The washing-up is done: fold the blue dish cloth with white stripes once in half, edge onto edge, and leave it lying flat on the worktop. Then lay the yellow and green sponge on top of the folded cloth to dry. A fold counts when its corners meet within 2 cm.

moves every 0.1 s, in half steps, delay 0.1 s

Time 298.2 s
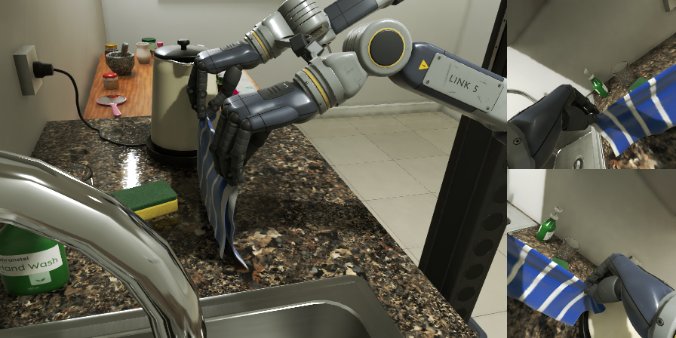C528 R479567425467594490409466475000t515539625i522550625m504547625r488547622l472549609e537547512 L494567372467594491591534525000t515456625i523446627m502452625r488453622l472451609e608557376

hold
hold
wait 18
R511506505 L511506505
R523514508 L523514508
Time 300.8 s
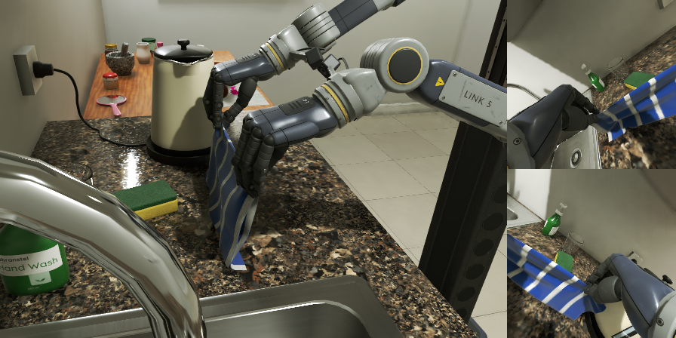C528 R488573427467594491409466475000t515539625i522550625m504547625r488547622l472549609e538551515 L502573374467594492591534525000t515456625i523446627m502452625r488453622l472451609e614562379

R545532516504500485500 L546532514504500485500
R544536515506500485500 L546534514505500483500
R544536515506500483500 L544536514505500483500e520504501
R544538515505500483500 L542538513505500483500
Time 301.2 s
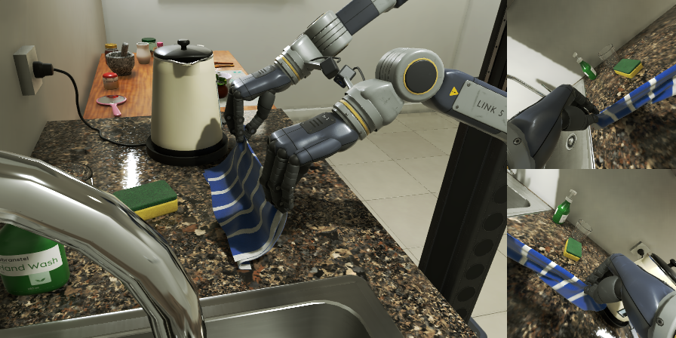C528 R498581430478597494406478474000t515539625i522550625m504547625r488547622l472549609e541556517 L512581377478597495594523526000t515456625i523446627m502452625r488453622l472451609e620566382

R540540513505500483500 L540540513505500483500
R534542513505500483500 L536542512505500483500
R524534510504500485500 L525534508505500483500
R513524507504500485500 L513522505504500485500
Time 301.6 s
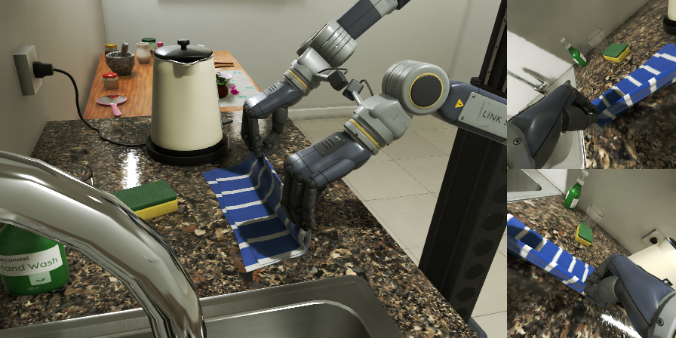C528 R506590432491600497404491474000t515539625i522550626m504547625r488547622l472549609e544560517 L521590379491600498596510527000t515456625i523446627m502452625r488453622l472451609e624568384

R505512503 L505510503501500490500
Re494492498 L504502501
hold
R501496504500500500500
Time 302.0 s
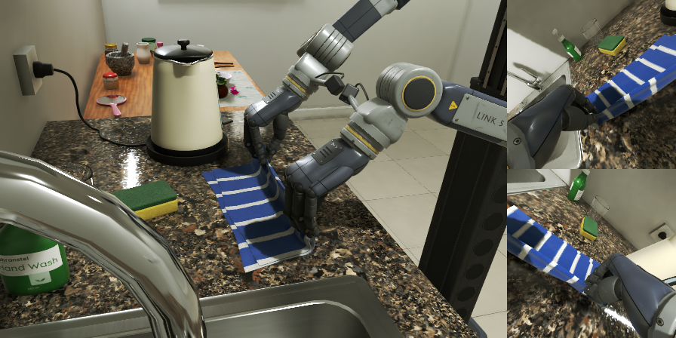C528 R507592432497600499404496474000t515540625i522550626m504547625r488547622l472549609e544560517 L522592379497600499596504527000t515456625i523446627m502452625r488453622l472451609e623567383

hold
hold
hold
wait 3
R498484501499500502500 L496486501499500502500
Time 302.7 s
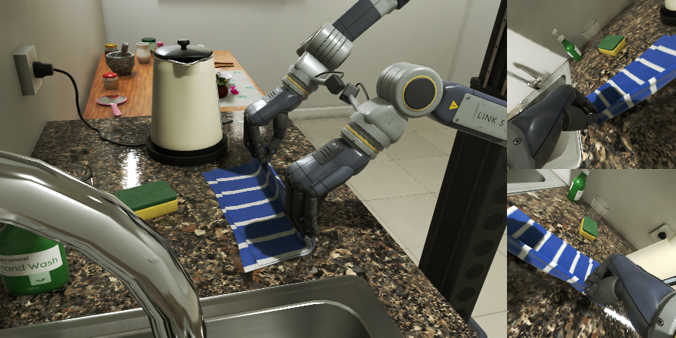C528 R507592432497600499404496474000t515540625i522550626m504547625r488547622l472549609e543560517 L522592379497600499596504527000t515456625i523446627m502452625r488453622l472451609e623567383

R490470499498500506500 L490470497498500506500
R481456495498498508500 L483456495498500508500
R473448493498498508500 L477448492497498510500
R467446491497498510500 L471446491497498510500e477474477
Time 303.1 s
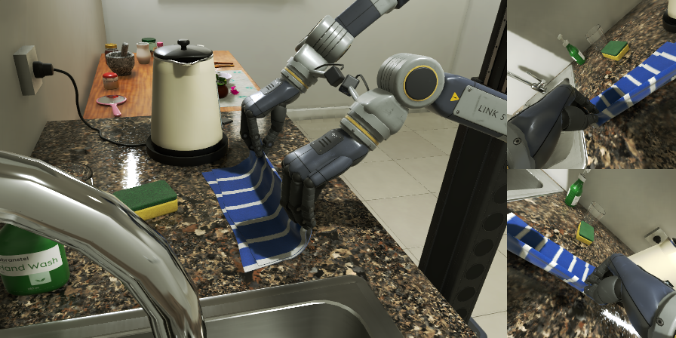C528 R505587431493600498404493473000t515539625i522550626m504547625r488547622l472549609e542557516 L520587379493600498596507527000t515456625i523446627m502452625r488453622l472451609e621565381

R463448490497498512500 L470448490497498510500e475472477
R460454487497498510500 L464452488496498509500
R458458487496500509500 L460458487496500509500
R452466485495500511500 L456466486497500512500
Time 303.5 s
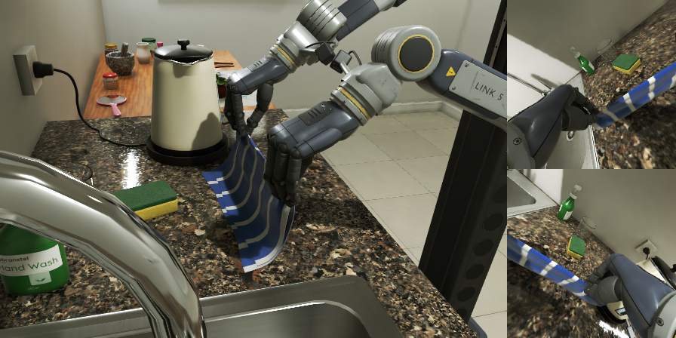C528 R496576428486599496405486472000t515540625i522550626m504547625r488547622l472549609e539551514 L512576376486599496595514528000t515456625i523446627m502452625r488453622l472451609e616560377

R448472486497498512500 L452472485497498512500
R446484486497498510500 L450484485497498510500
R448492486496498509500e491476487 L450492485497498510500
R459498489498498508500 L461498490496500507500
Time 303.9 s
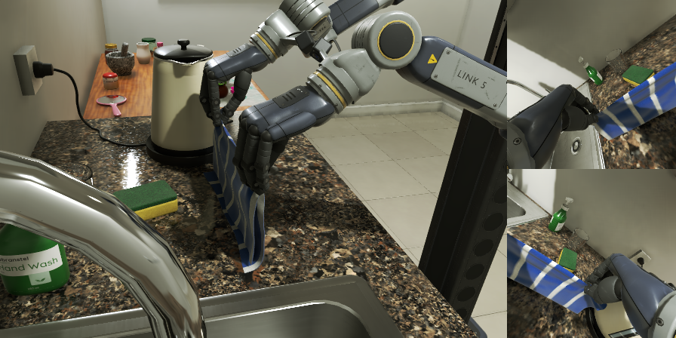C528 R485570425479598494407478472000t515539625i522550625m504547625r488547622l472549609e537546510 L501570372479598494593522528000t515456625i523446627m502452625r488453622l472451609e608556376

R472500495498500506500 L477498494497500505500
L490498497
R499498504
hold
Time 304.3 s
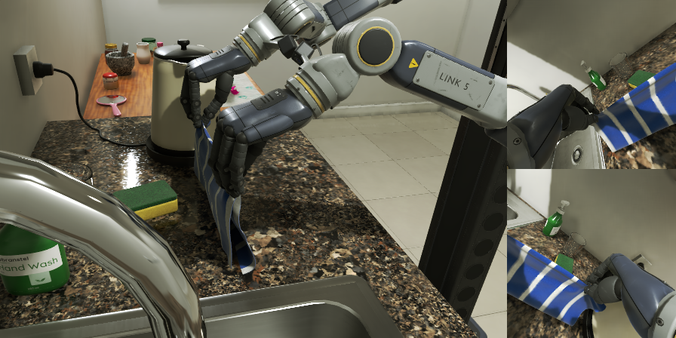C528 R478570422476597493407475472000t515539625i522550625m504547625r488547622l472549609e536544509 L494570370476597493593525528000t515456625i523446627m502452625r488453622l472451609e605555376

hold
hold
hold
hold
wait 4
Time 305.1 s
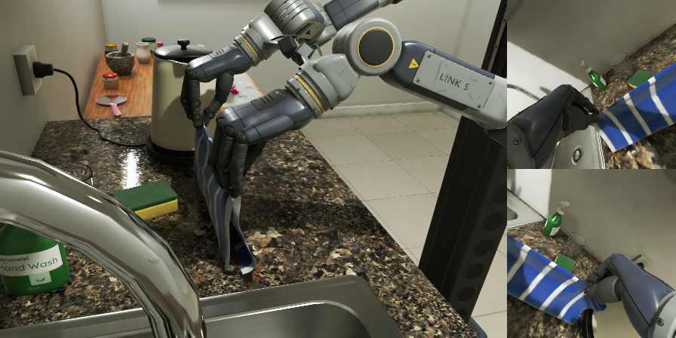C528 R478570423476597492408474472000t515539625i522550625m504547625r488547622l472549609e536544509 L494570370476597493592526528000t515456625i523446627m502452625r488453622l472451609e605555376

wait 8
R503506503 L503506503
R505516503 L507516504e508506502
R511522507 L513522505e514510504
R518522509 L519522507e517516506
R528524513501500496500 L528524511501500498500e519518507
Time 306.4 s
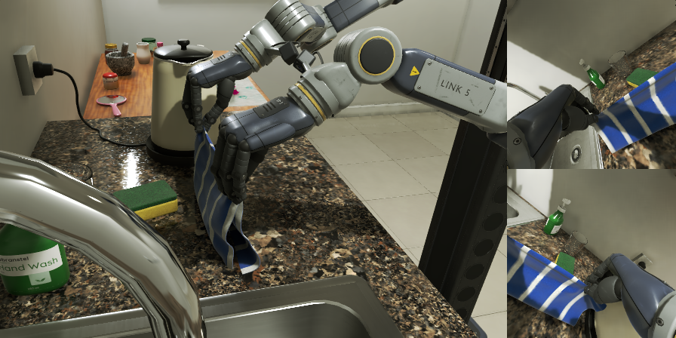C528 R479573423476597492408474472000t515539625i522550625m504547625r488547622l472549609e537546510 L496573371476597492592526528000t515456625i523446627m502452625r488453622l472451609e607557377

R535526515502500492500 L536524513502500492500
R544528515503500488500 L542528515504500486500
R545530518504500485500 L545530516506500485500
R547536518506500483500 L547534516506500483500
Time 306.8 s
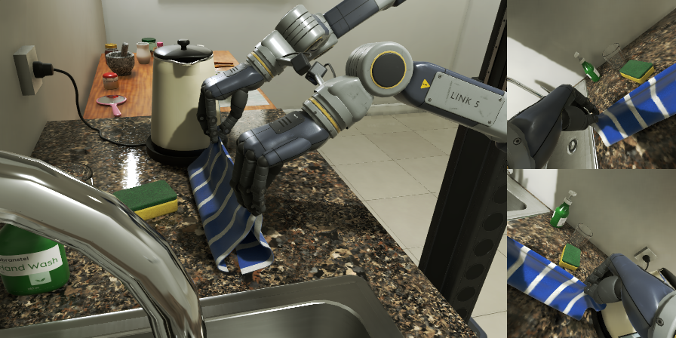C528 R486579425481598494406480472000t515539625i522550625m504547625r488547622l472549609e538550512 L503579373481598494594520529000t515456625i523446627m502452625r488453622l472451609e611560378

R545538518506498483500 L547538516505500481500
R541538517507498481500 L542538515505500481500
R535534515505500481500 L536534513505500483500
R528528511504500485500 L528526511504500485500
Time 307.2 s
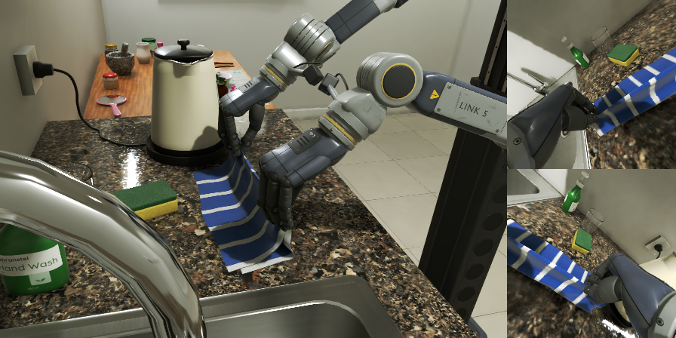C528 R496588429494600498405493470000t515540625i522550626m504547625r488547622l472549609e541555514 L513588376493600498595507530000t515456625i523445627m502452625r488453622l472451609e616563380

R519520507504500486500 L521520507504500486500e498490493
R511510505 L511510505503500490500e496490493
L504502501
hold
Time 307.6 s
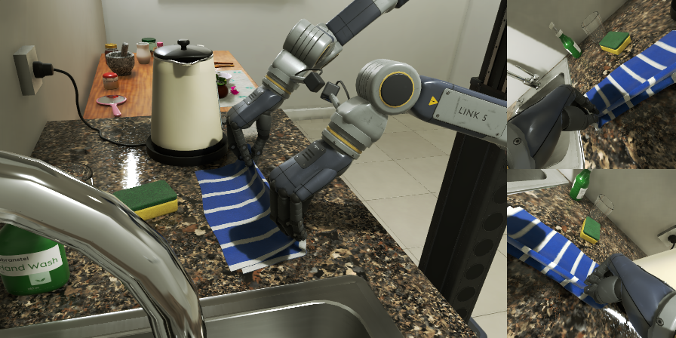C528 R501592430503600500405503470000t515540624i522550626m504548625r488547622l472549609e542556514 L517593378503600501595497530000t515456625i523445627m502452625r488453622l472451609e616563380

hold
R505496503501498498500 L508492502500498500500
R510494503503496497500 L516488502501496498500
R514492502 L518490503
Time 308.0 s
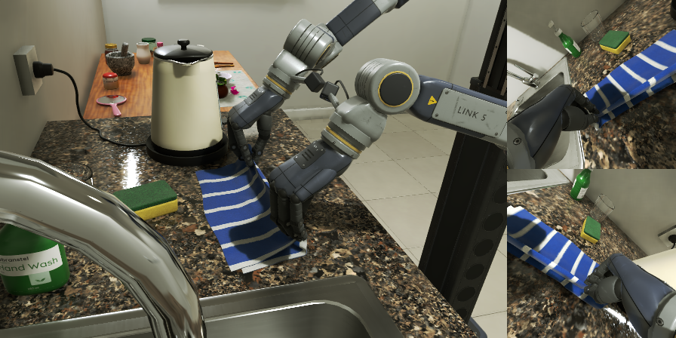C528 R501592430504600501405504470000t515540624i522550626m504548625r488547622l472549609e542556514 L518592378504600501595496530000t515456625i523445627m502452625r488453622l472451609e616563380

R514494502 L518492503501500498500
R512500503 L516498502
R512506503 L512506501
R509510504e499500504 L510512503
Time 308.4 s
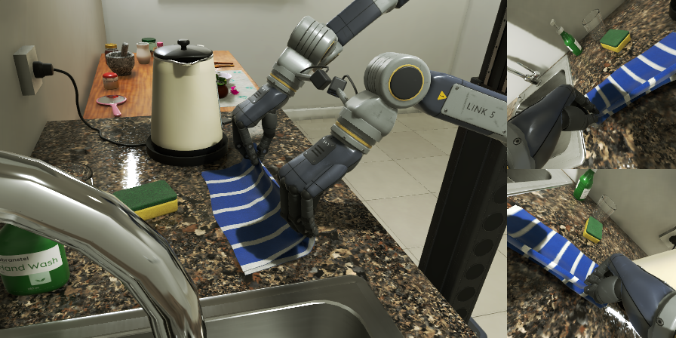C528 R504591430505600502405505469000t515540624i522550626m504548625r488547622l472549609e542556513 L521591378505600502595495531000t515456625i523445627m502452625r488453622l472451609e618563380

R507510504 L508512502
L503508503
hold
hold
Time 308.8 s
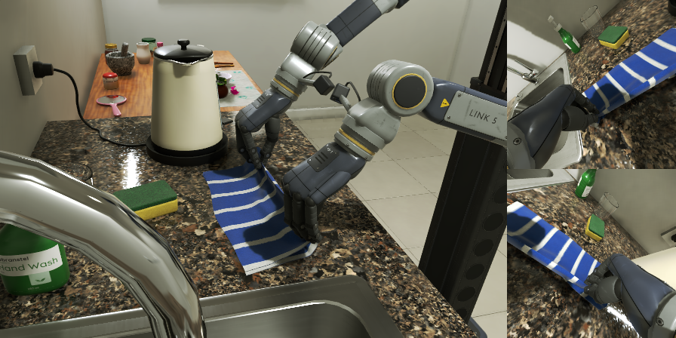C528 R505594430505600502405505469000t515540624i522550626m504548625r488547622l472549609e542557514 L523594378505600502595495531000t515456625i523445627m502452625r488453622l472451609e620565381

hold
hold
hold
hold
hold
hold
hold
hold
R501500504
hold
hold
R501498502
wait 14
R494482500 L492480498
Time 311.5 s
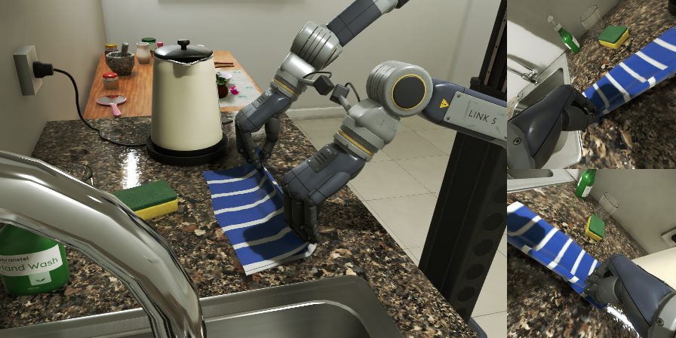C528 R505594430505600502405505469000t515540624i522550626m504548625r488547622l472549609e542557514 L522594378505600502595495531000t515456625i523445627m502452625r488453622l472451609e620565381

R485466496 L483464494
R477458494501500496500 L477458492501500496500
R474460495502500492500 L477462492502500492500
R478466496503500488500 L481466495503500490500
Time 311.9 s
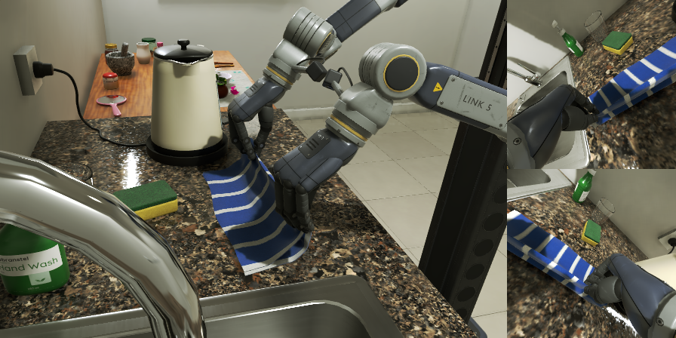C528 R501587428507600502405507469000t515540624i522550626m504548625r488547622l472549609e541553512 L518587376507600503595493531000t515456625i523445627m502452625r488453622l472451609e615561378

R488478499503500488500 L486474498503500488500
R501492504503500488500 L499492502503500488500e478476488
R511508507503500490500 L511508505502500492500
R518518509 L519518507501498496500t505460477
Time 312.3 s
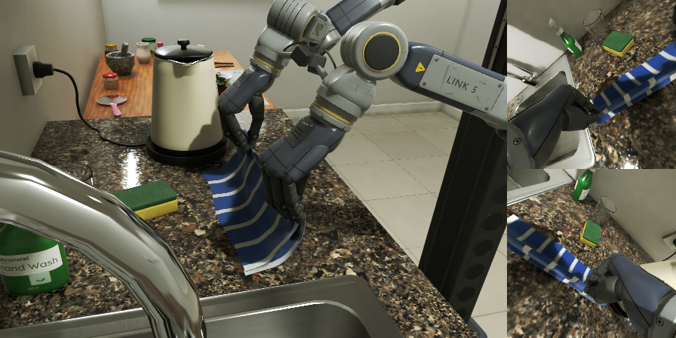C528 R499584428516599505406516469000t515540624i522550626m504548625r488547622l472549609e539547508 L517584376515599505594484530000t515455625i523445627m502452625r488453622l472451609e608554375

R522524510 L523524508
R522526510 L525526508
R520526509 L523524508
R518526509499500504500 L518524509499502504500
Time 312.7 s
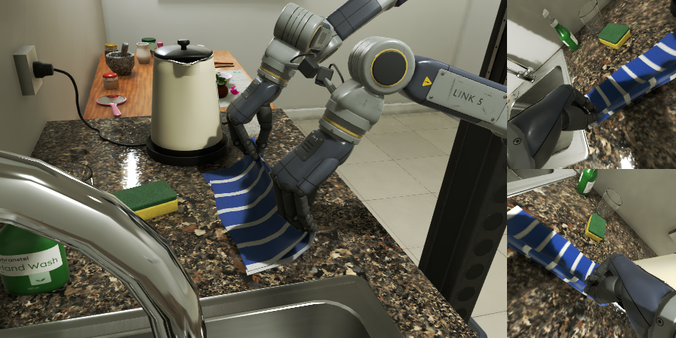C528 R504589429517599505406517469000t515540624i522550626m504548625r488547622l472549609e540551509 L521589377516599505593483531000t516455625i523444627m502452625r488453622l472451609e611557376

R516524508498500508500 L517524506498502508500
R514518508497500510500 L515520506498500508500
R511512507498500508500 L511512505496500507500
R505508505 L505506503
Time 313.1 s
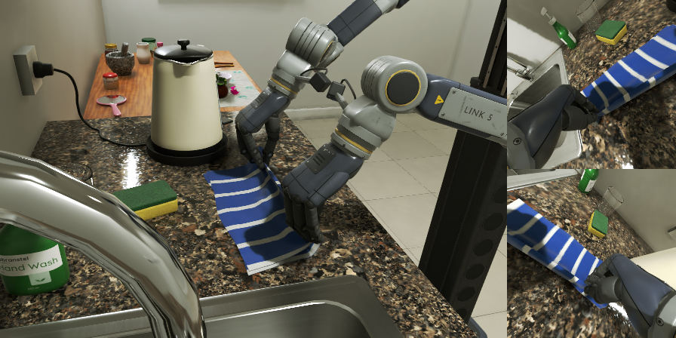C528 R507594430511599503406512469000t515540624i522550626m504548625r488547622l472549609e543556512 L524594378511599504594488531000t516455625i523444627m502452625r488453622l472451609e617563379

R501502502499500502500 L502500501499500502500
hold
hold
hold
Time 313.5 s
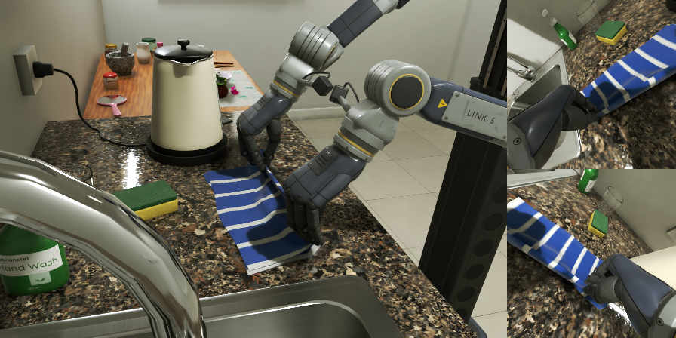C528 R507595430510599503405510469000t515540624i522550626m504548625r488547622l472549609e543557513 L524595378510599504595490531000t516455625i523444627m502452625r488453622l472451609e619564380

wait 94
Rt504534482i497480490m501492495r500503500l500502501 Lt504467481i496524489m503508495r500497500l500498501
Rt502515493i499498498m500504498r500507499l498509501 Lt501489493i497509495m502498498r499491501l498492501
Rt500492499i499513500m499517500r499517500l499515501 Lt500513499i498491499m501485500r499483500l499483501
Rt500485500i499517500m499515500r500519500l500517500 Lt499520500i498489498m501481501r500482500l500480500
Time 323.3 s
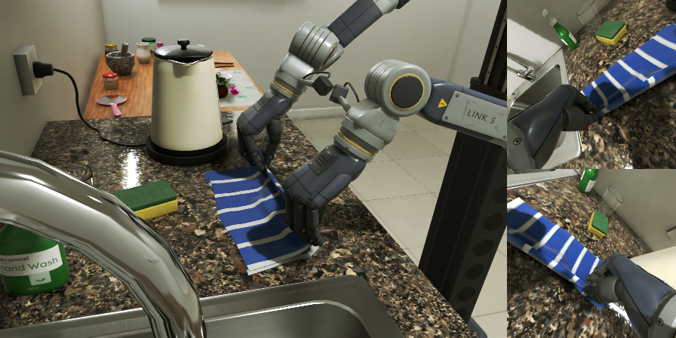C528 R507595430510599503405510469000t516541624i522553626m505551625r488551621l471555610e543557513 L524594378510599504595490531000t516455624i522442627m503449625r487447622l471446610e619564380

Rt500481501i499517499m499516500l501511499 Lt498524501i499488498m501483500l502487499
Rt500489501i500509500m500508500r501507500l501507499 Lt499513501i500493499m501492500r501493500
Ri500502500 Lt500504500i500498500m500498500l501499499
Rt500501500r500501500 Lt500499500l500499500
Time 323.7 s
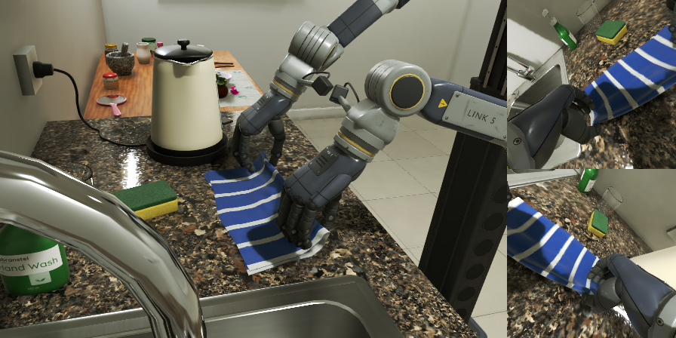C528 R507595430510599503405510469030t515524624i521570625m504569625r488568622l472569609e543557513 L524594378510599504595490531030t515476624i521431625m504431625r488432622l473430609e619564380

R501490502e493492502 L501490504499500502500
R501476502499500502500 L501478504
R498464501497500503500 L498466501499500504500e495484486
R494460500497500505500 L494460500497500505500
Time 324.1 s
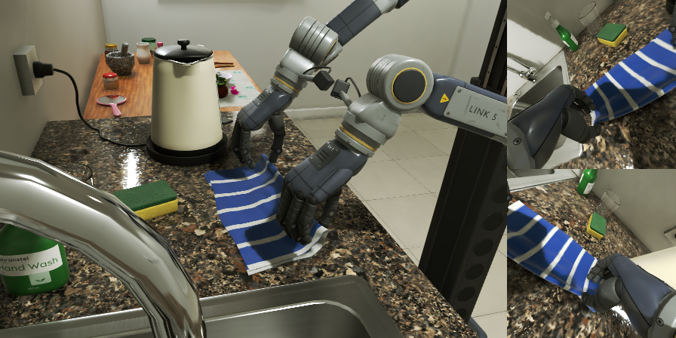C528 R506592430509600503405509469028t515525624i521568625m504569625r488569622l472570609e542556513 L524592378509600503595491531029t515475624i521431625m504431625r488431622l472429609e619564380

R490462499498500506500 L490462497497500505500
R484470498499500504500 L484470498499500504500
R486482496499500502500 L486480496
R494492498499500502500 L494492500499500502500
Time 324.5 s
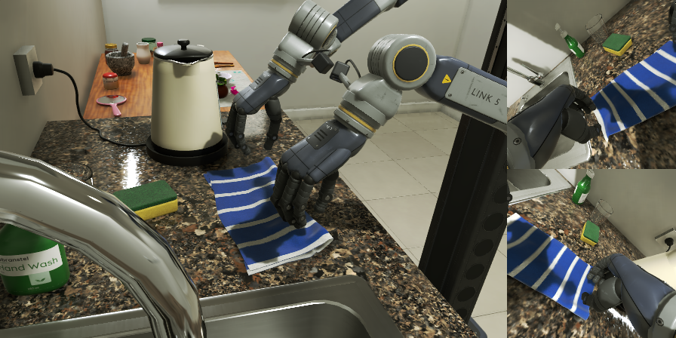C528 R503585429506600502405506469028t515525624i521568625m504569625r488569622l472570609e540553512 L521584377505600502595494531029t515475624i521431625m504431625r488431622l472429609e617560377

hold
hold
hold
L501498502
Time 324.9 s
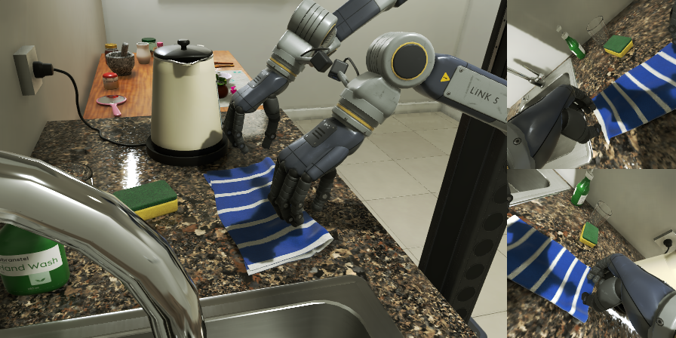C528 R503584429505600501405505469028t515526624i521568625m504569625r488569622l472570609e540552512 L520584377505600502595495531029t515475624i521431625m504431625r488431622l472429609e616560377

R501494504t500494500i500505500m500505500r500506500l500506500 L499498502498502499500t500506500i500494500m500495500r500494500l500494500
R503474505499500502500t500486500i500514500m500514500r500512500l501512500 L490496506493514502500t500514500i500486500m500486500r500486500l500486500
R506448508498502506500t500478500i500521500m500521500r500520500l500518500 L480492513490528506500t500522500i500479500m500479500r500484500l500482499
R511428520498504508500t500474500i500525500m500524500r500518501l500520497 L473490518488532507500t500523500i500478500m500478500r500479500l500482497
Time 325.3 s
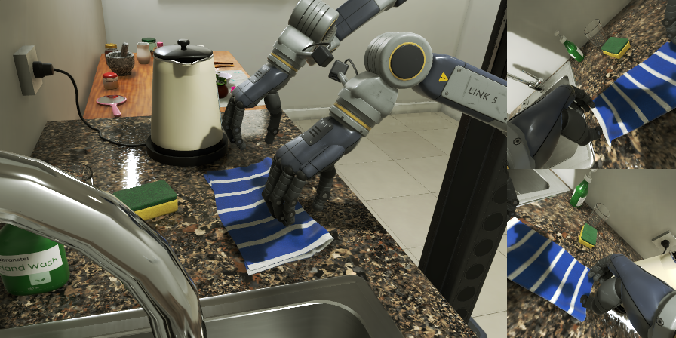C528 R503580429504600501405504469046t515517624i521578626m504578625r488577622l472579609e540552512 L519584377503600498597497524047t515484624i521422625m504422626r488421622l472419610e615559377

R517418531497504510500t500475499i500522499m500524500r500525500l500518494e482480512 L466490520486532507500r500484499
R525414548497504510500l500514493e482482522 L459490522486534507500
R533420562497504510500i500508499r500512499e485490527 L457490522488534507500l500498499
R537430572497504510500r500504499l499506497 L457492522488532507500m500499500r500499500l500498499
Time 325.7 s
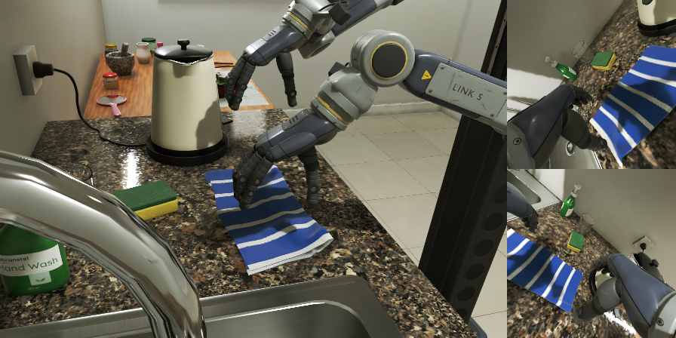C528 R507563437496600499404496472096t515489623i521603625m504605625r488605622l473599605e537549515 L510582381497599488600503499084t515503624i521404625m504404626r488403621l472405607e612557376

R542442577497504510500m500501500l499505498 L457494522488532507500l500499500
R542452577498504508500 L457494522486532507500
R537464572498502506500 L457494522486532507500l500499500e468478496
R529474557499502504500e492496529 L458494520488532507500
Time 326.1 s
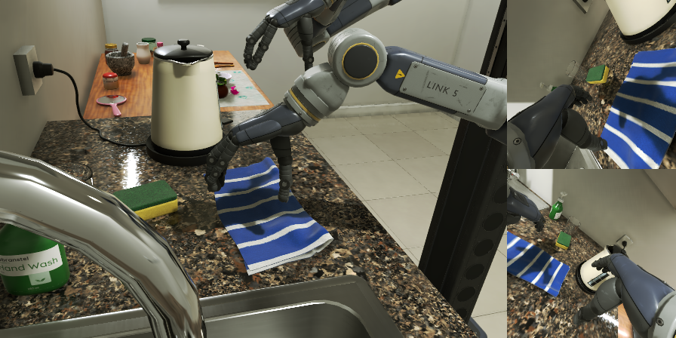C528 R515551453489599496404488475096t515488623i521605625m504606625r487607622l472604602e535549522 L500581385489597480596506474085t515504624i521404625m504403626r488402622l472403606e605554375

R522484541501502504500e481474532 L458496520488532507500
R513492522e481472526 L458498520488532507500
Re491486512 L458500520488532507500
L458498520488532507500
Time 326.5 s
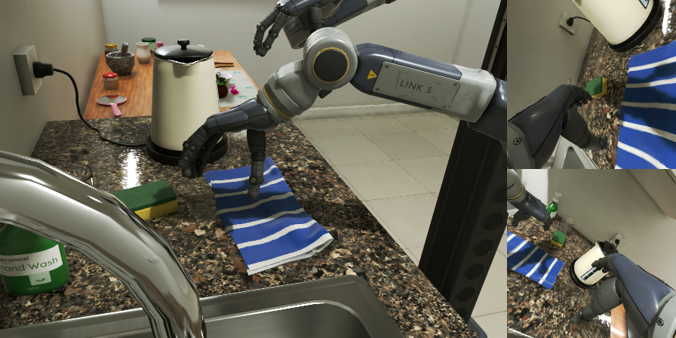C528 R519548460486599496404486476096t515488623i521605625m504606625r487607622l472604602e532546528 L490580389479595475587507451085t515504624i521404625m504403626r488402622l472402606e598549375

L460498520486532507500
L460500520486532507500
L457500522488532507500
L457502522488534507500
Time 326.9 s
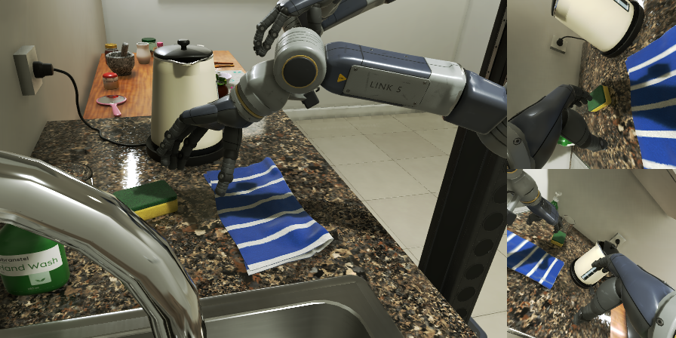C528 R519548459486599497404486476096t515488623i521605625m504606625r487607622l472604602e532545529 L480581393468591473572504431085t515504624i521404625m504403626r488402622l472402606e590546378

L458504520488532505500
L458504518490524506500
L458504520493518504500
L458506520
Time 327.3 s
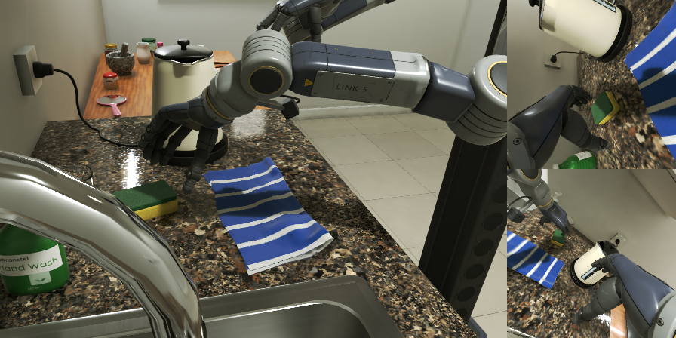C528 R519548459486599497404486476096t515488623i521605625m504606625r487607622l472604602e532545529 L469582397459587474556501417085t515504624i521404625m504403626r488402622l472402606e580544383

L460508520498502501500
L464508518
L469506515
L477506510
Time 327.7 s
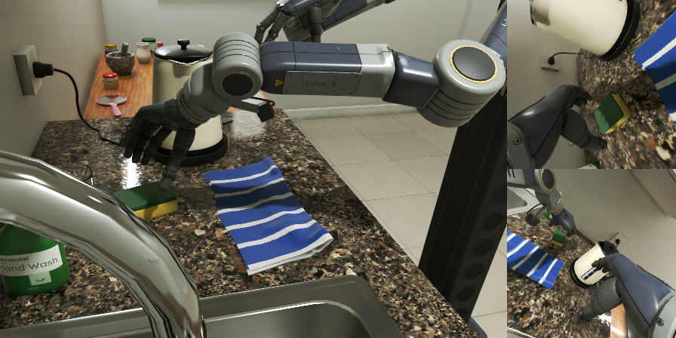C528 R519548459486599497404486476096t515488623i521605625m504606625r487607622l472604602e532545528 L460584400458587473553500415085t515504624i521404625m504403626r488402622l472402606e571541390

L485504509
L495500505
hold
hold
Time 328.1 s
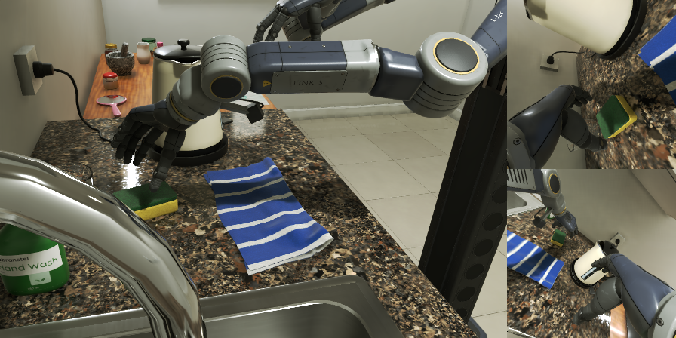C528 R519548460486599497404486476096t515488623i521605625m504606625r487607622l472604602e532545529 L457585402458587473553500415085t515504624i521404625m504403626r488402622l472402606e567539394

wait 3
L504498501
hold
hold
L503502503
L503518503
L503536503
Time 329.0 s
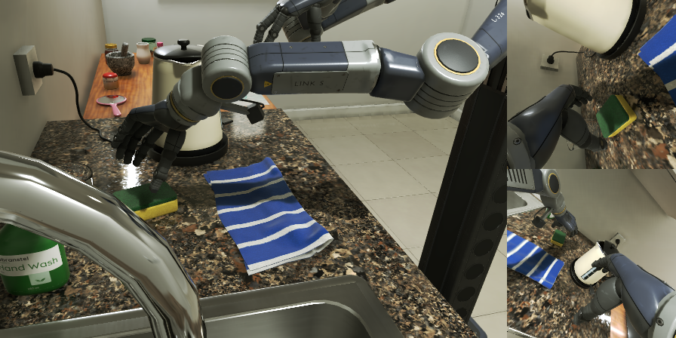C528 R519548459486599497404486476096t515488623i521605625m504606625r487607622l472604602e532545529 L457585401458587473554500416085t515504624i521404625m504403626r488402622l472402606e567539394

L504548501
L503550503
L503540503
L503526503
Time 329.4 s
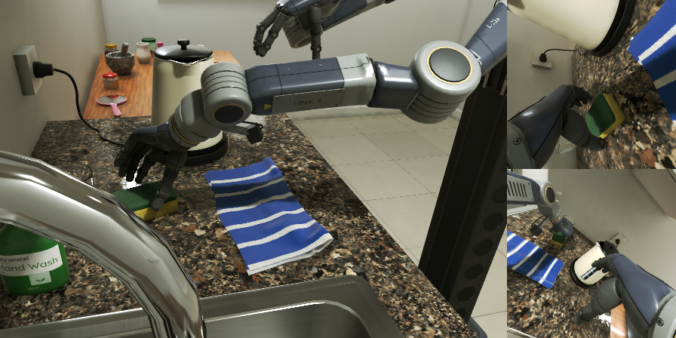C528 R519548459486599497404486476096t515488623i521605625m504606625r487607622l472604602e532546529 L457595401458587474554500416085t515504624i521404625m504403626r488402622l472402606e567543397

L503512503
hold
L504496501
Lt500495500i500505500m500504500r500504500l500503502
Lt500487500i500513500m500511500r500512500l500510503
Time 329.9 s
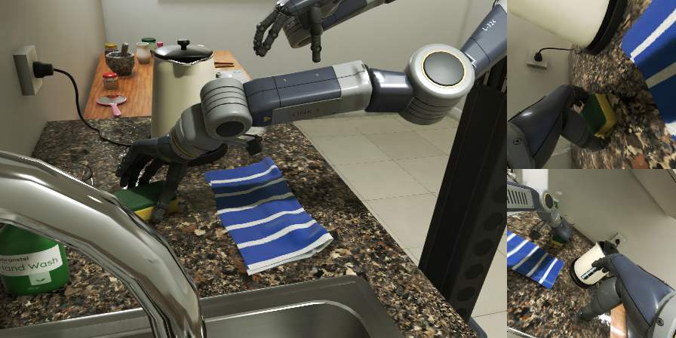C528 R519548460486599497404486476096t515488623i521605625m504606625r487607622l472604602e532545529 L457599401458587473553500415085t515504624i521404625m504403626r488402622l472402606e567544399

Lt500487500m500511500r500512500
Lt500488500i500512500m500512500r500512500l500510502
Lt500489500i500505500m500512500r500511500l500507501
Lt500496500i500505500m500505500r500505500l500506500
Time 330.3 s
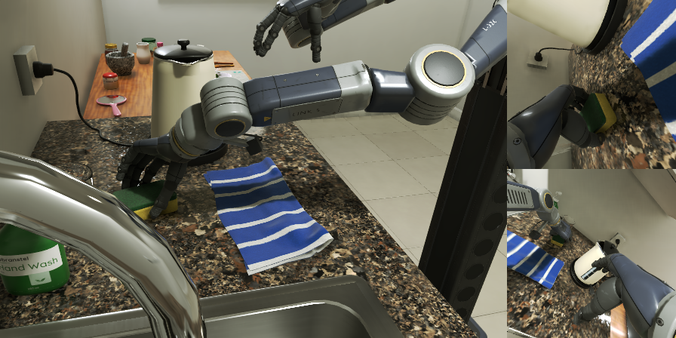C528 R519548459486599497404486476096t515488623i521605625m504606625r487607622l472604602e532546529 L457599401458587473553500416061t515492624i521416625m504415626r488415622l472413609e567544399

Lt500496500i500505500m500506499r500505500l500504500
Lt500502500l500504500
Li500505500
Lt501484498i500507499m500504499r500504500l500504500
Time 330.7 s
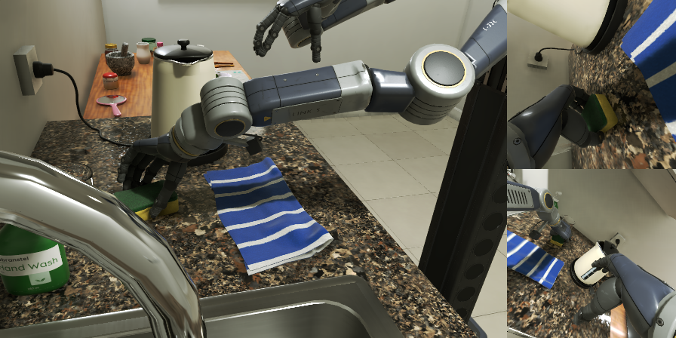C528 R519548460486599497404486476096t515488623i521605625m504606625r487607622l472604602e532546529 L457599401458587473553500416055t515491624i521420625m504421625r488422622l472420609e567544399

Lt502466494i500514497m500507498
Lt503454488i500521495m500511497r500503500l500503500
L503496503i500520495m500513497r500505500l501504500
L506484502t501477493i500515497m500512498r500508500l501507500
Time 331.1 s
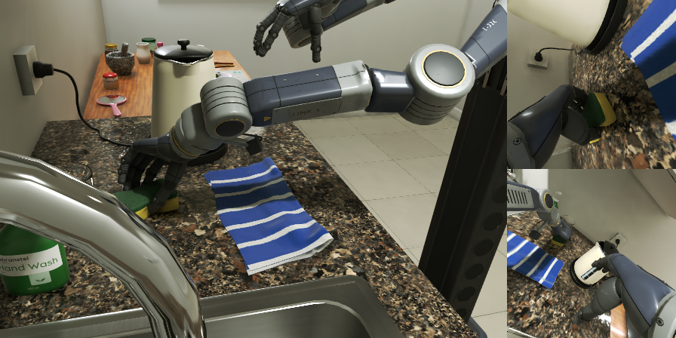C528 R519548459486599497404486476096t515488623i521605625m504606625r487607622l472604602e532546529 L457599401458587473553500416032t517473623i521428624m504425624r488425622l472424609e567544399

L508470502t500490498i500510499m500509500r500510500l500508500e502486484
L514456502t499497500i500507500m500507500l500506500
L522446502t499498500i500506500r500507499l500505500
L530450504t499497499r500506499l500504500
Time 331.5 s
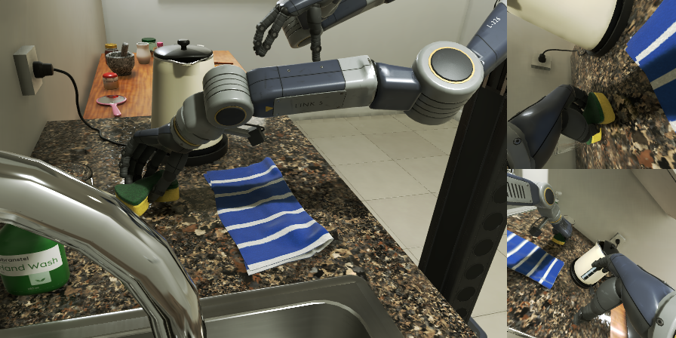C528 R519548460486599497404486476096t515488623i521605625m504606625r487607622l472604602e532545529 L458593401458587473553500416025t517471623i521431625m504431625r487432622l472432609e569542395

L532460504t499496499i500505499m500504499
L520478503t499496499i500504499
L508492502t499495500i500503500
Lt499494500m500503500
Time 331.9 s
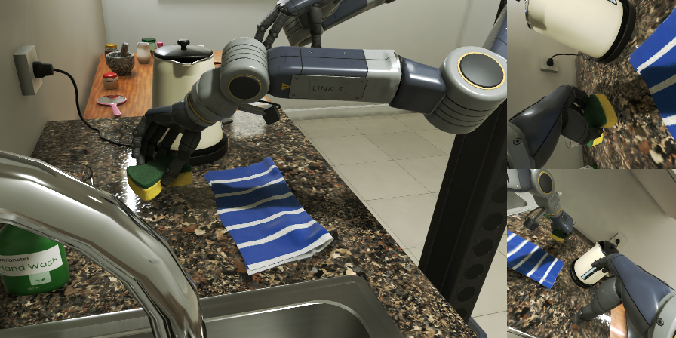C528 R519548459486599497404486476096t515488623i521605625m504606625r487607622l472604602e532545529 L464585402457586473554500416033t516480624i521431625m504432625r487436622l472436609e574542388

L501498502t499494500i500503500
Lt499493499
L508496502i500503499m501503499
L532488504500498500500
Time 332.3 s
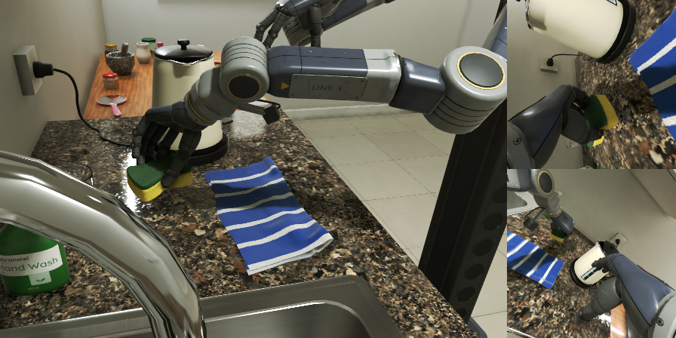C528 R519548459486599497404486476096t515488623i521605625m504606625r487607622l472604602e532545529 L464585402458587473553500416038t516483625i521430626m503432626r487436622l472436609e574542388

L563482506500494500500t499492499
L587480508500492500500m500502499e570520452
L599482509500492500500e578522456
L603492510501492498500t499492499e581528467
